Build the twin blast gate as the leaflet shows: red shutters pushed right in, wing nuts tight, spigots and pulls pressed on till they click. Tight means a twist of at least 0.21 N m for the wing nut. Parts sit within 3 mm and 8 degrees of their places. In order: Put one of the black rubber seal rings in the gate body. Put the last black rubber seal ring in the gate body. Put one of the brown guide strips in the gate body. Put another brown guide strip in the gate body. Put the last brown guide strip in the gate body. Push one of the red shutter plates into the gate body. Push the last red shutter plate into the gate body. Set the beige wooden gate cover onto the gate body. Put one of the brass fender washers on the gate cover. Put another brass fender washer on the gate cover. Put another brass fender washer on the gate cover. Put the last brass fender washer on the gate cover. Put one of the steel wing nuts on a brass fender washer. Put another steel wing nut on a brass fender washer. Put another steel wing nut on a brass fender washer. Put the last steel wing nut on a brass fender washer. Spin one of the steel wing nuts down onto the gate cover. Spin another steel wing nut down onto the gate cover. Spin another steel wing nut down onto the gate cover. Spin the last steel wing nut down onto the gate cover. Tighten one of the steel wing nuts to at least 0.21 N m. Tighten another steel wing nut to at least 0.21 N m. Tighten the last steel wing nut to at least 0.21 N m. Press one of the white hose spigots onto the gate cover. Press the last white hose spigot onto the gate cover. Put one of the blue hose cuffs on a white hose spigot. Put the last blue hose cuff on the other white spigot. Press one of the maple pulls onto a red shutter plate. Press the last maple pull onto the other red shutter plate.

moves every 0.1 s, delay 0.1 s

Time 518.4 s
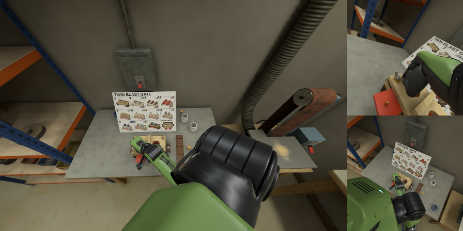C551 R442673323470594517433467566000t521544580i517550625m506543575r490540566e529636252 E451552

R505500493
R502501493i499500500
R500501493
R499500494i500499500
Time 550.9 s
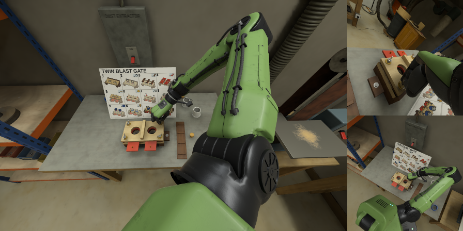C551 R478630341480598496419481444000t521544580i518544623m506543575r490540566e552534344 E451552

R497500507493515503500i499506502
R497500508493515503500i498508502
R498501508493514503500i498508502
R498501508493512502500i498506502
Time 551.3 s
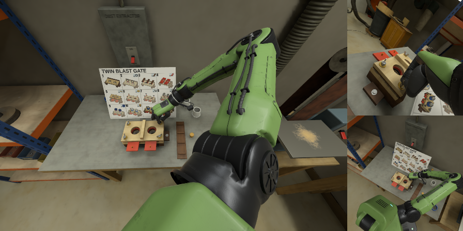C551 R478630342474596491410472465000t521544580i518543623m506543575r490540566e561541342 E451552

R498501508496508501500i498507502
Ri498508502
hold
Ri498510503
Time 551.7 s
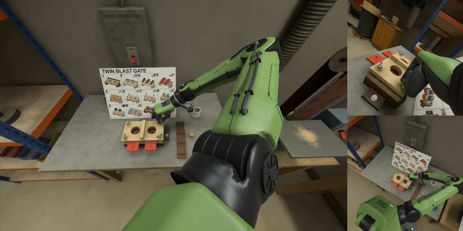C551 R477630342471595487408468478000t521543581i518542623m506543575r490540566e565545341 E451552

hold
R499501508i498511503
R498501509502502500500i498512504
R498502509i497512504
R498502509503502499500i497513504
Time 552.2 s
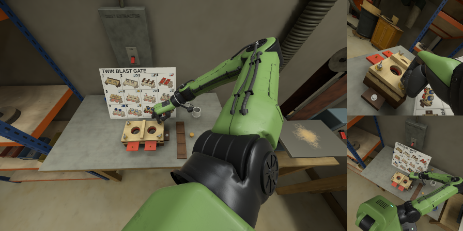C551 R477630343470595487408468478000t521543581i518543623m506543575r490540566e565545341 E451552

R498503510503502499500i497516504
R498503511i496517505
R499503511502502500500
Ri496517504
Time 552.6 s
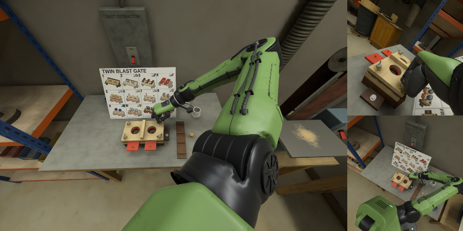C551 R477630343471595489407469479000t521544580i518543623m506543575r490540566e565545341 E451552

Ri496519505
hold
Ri496520505
hold
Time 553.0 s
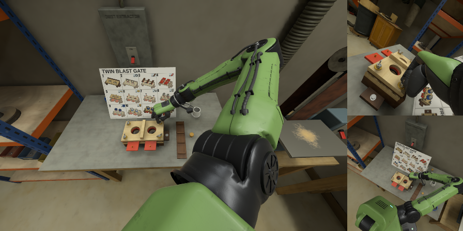C551 R477630343470595490407469479000t521544580i517547624m506543575r490540566e565545341 E451552

R499502511499504500500
R499501512497507501500i497515503
R499501512497508501500i497515503
R500501506496506500500i500496499
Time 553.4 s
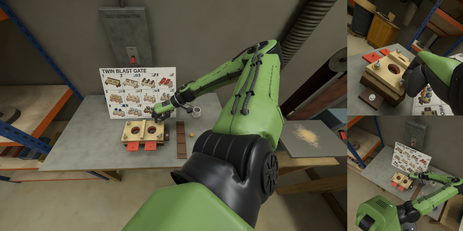C551 R477630345469595490407468485000t521544580i515561628m506543575r490540566e567547340 E451552

R501501502496506500500i502487497
R500500501496506501500i502485497
R499500502496505501500
R499501503496504500500
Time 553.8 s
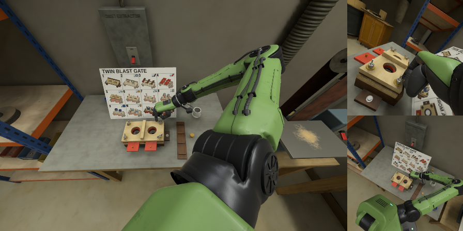C551 R477631346468594487406467495000t521544580i516552626m506543575r490540566e569549338 E451552

R500501502498503500500
R500500500i500499500
hold
hold
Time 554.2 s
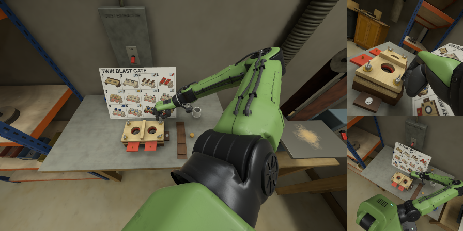C551 R477631347467593485406466500000t521544580i517549625m506543575r490540566e570550338 E451552

R500498500
R500494500e500493500
R500488499e500487500
R500486499e500485500
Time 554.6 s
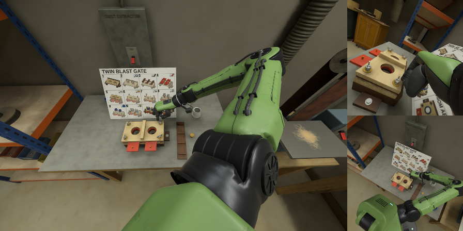C551 R477631347467593485406466500000t521544580i517547624m506543575r490540566e570550337 E451552

R500489499e500489500
hold
hold
hold
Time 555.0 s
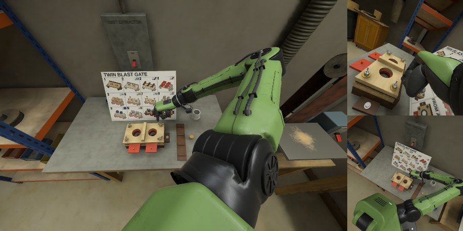C551 R477631347467593485406466500000t521544580i517547624m506543575r490540566e570550338 E451552

hold
R500500499498501500500
R500500497496502499500
R500500496494502499500
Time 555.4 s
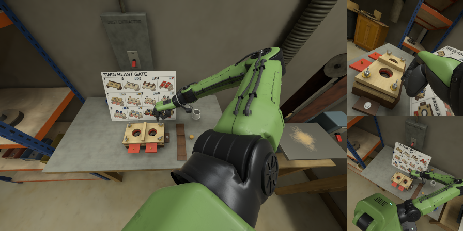C551 R477631347467593484406466501000t521544580i517547624m506543575r490540566e570550338 E451552

R500500495493503499500
R500501494493504498500
R500501493492504498500
R500501494492504498500
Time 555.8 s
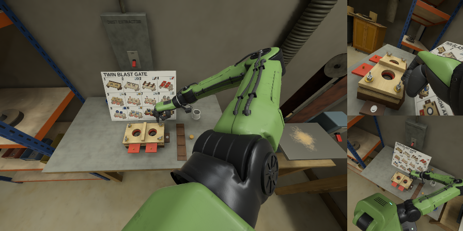C551 R478631345467592478406468508000t521544580i517547624m506543575r490540566e570550338 E451552

R500501495493504498500
R500500496494503499500
R500500497496502499500
R500502498499502499500
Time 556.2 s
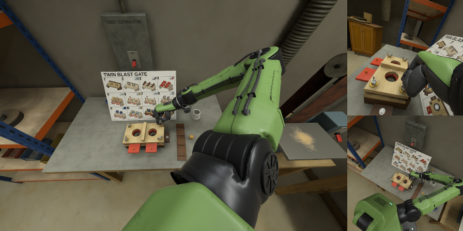C551 R478632342468590469405472517000t521544580i517547624m506543575r490540566e569550338 E451552

R500504499501503499500
R500506499502503499500
R500507499504504499500
R500507499504504500500
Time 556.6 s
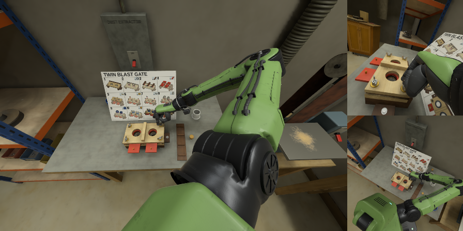C551 R478633341469590471406474520000t521544580i517547624m506543575r490540566e570551337 E451552

R500506499504504500500
hold
R500501500
hold
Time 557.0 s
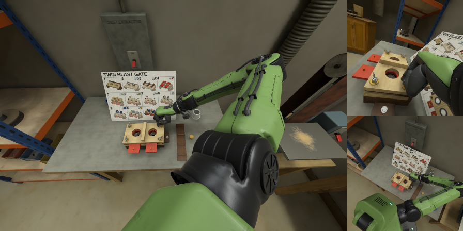C551 R478636341467592477407473524000t521544580i517547624m506543575r490540566e572554336 E451552

hold
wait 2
R500500501502499501500
R501501503504497501500
R502501504
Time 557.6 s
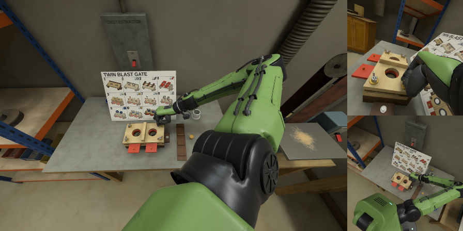C551 R478636342467592478407472522000t521544580i517547624m506543575r490540566e572554336 E451552

R502501505
R502501507500501500500
R502501508499502500500
R502502509499503500500
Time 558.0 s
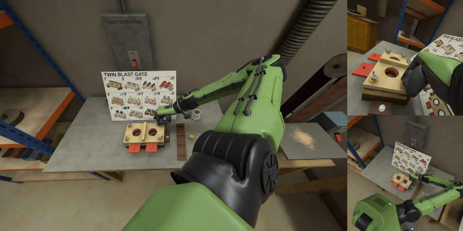C551 R479636343467592479407471521000t521544580i517547624m506543575r490540566e573554336 E451552

R502502510498503500500
R503502512498504500500i499501500
R503502513497505499500
hold
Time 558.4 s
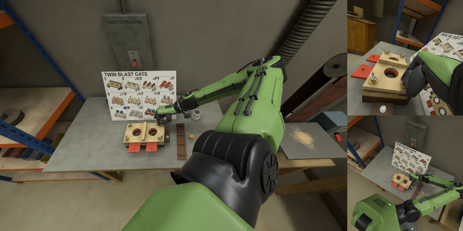C551 R479636343466591477407471524000t521544580i518547624m506543575r490540566e573555336 E451552

Ri499502501
Ri499503501
Ri499503501
R502502513501501500500
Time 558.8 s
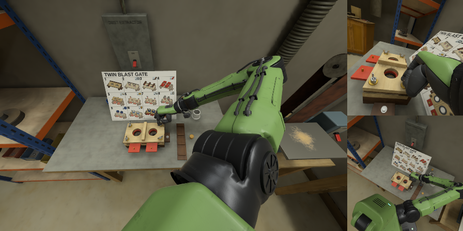C551 R479636343466591476408472527000t521544580i517547624m506543575r490540566e573555337 E451552

R502502514502500500500
R503502515503500500500
hold
R504502517
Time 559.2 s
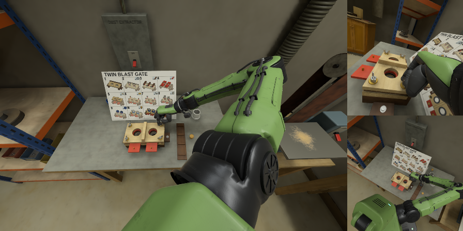C551 R479635344465591476407471524000t521544580i518547624m506543575r490540566e574555337 E451552

R504503518i498503501
R504503518
hold
hold
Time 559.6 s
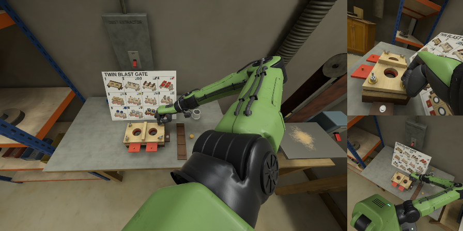C551 R479635344465591476407471524000t521544580i517548625m506543575r490540566e574555337 E451552

hold
R504503519499504499500
R505503520498505499500
R505503520496507499500
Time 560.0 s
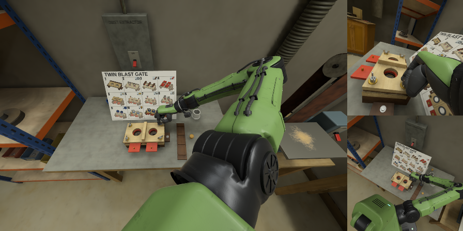C551 R479635344465590475408472526000t521544580i517548625m506543575r490540566e574555337 E451552

R505504521495508499500
R506504522494509499500
R506504523494509499500
hold
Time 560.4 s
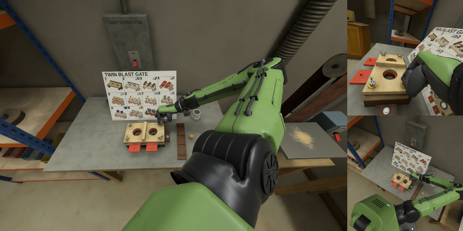C551 R480635345463588470410475536000t521544580i517547624m506543575r490540566e574556337 E451552

hold
Ri497506502
R505506521501503498500i497507502
hold
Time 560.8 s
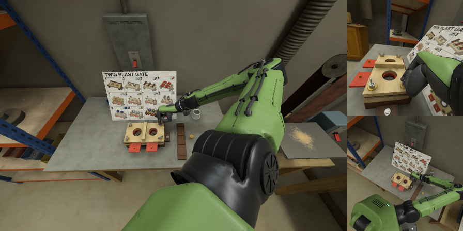C550 R479635345462587468411475538000t521544580i518545624m506543575r490540566e575557337 E451552

Ri497508502
R506505520i497509503
R505505517501502499500
R504504513500501499500
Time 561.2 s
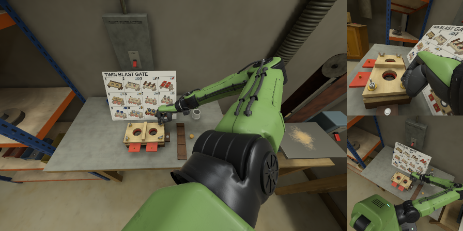C551 R479635345463587468411476538000t521544580i518545624m506543575r490540566e574556337 E451552

R502503509500500499500i496510503
R500502504499500499500
R499502501
R499501498499500500500i496510503
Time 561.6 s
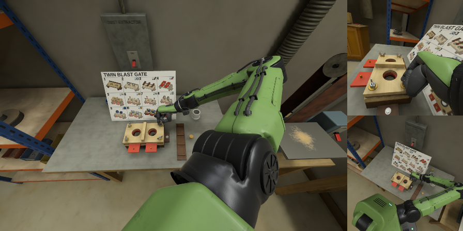C551 R479635343464587466410477538000t521544580i517546624m506543575r490540566e573555336 E451552

R499501498
hold
Ri498503501
R500500500i498500500
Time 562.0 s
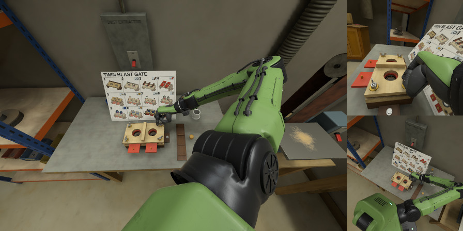C551 R479635342463587466410477538000t521544580i516555626m506543575r490540566e573555335 E451552

R500499500
R500495500i499498499e499494501
R500488500i499498499e500487500
R501483500i500496499e500482500
